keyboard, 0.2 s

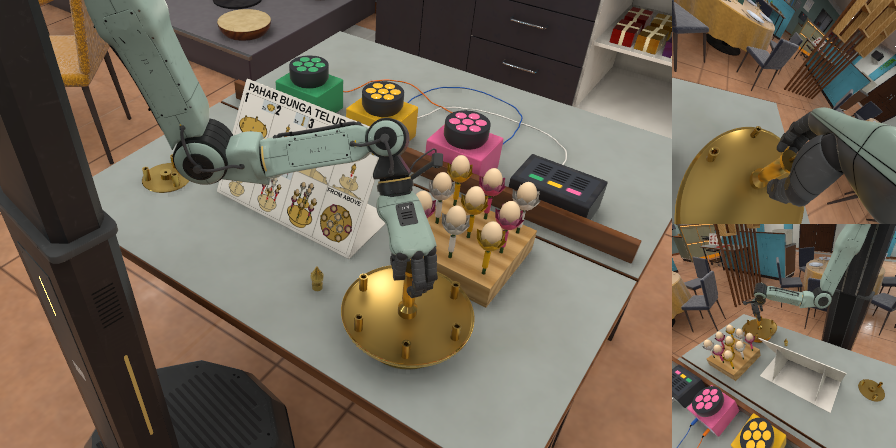R 142 884 868, -1 100 0, 27 0 -96, 46, tips 19 23 149, 31 88 150, 8 89 150, -13 48 80. Base. Camera 1060, 0 66 75, 100 0 0

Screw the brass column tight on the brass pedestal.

> a1 q16
